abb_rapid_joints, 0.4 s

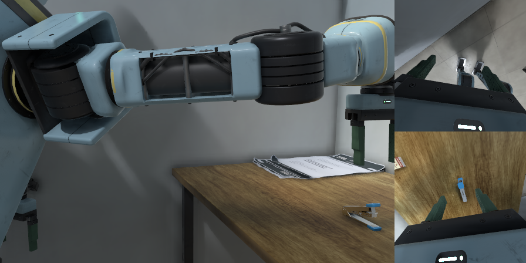R joints -31 98 71 71 -92 99 123, 434 -680 890, -4 -4 -100, -69 72 0, 69. L joints 35 32 -38 128 27 -106 50, 317 190 595, 0 0 -100, 0 -100 0, 110. Torso joints 302. Camera -429 -737 1055, 88 45 -14, 46 -89 0
T_ROB_R: MoveAbsJ [-30.7,97.6,71.3,70.7,-91.9,99.0,123.5], vmax, fine, tool0;
T_ROB_R: g_MoveTo 69.3;
T_ROB_L: MoveAbsJ [35.0,32.0,-37.6,127.6,26.7,-106.0,49.7], vmax, fine, tool0;
T_ROB_L: g_MoveTo 110.0;
Set_torso [302.1];

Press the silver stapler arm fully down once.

Stop;
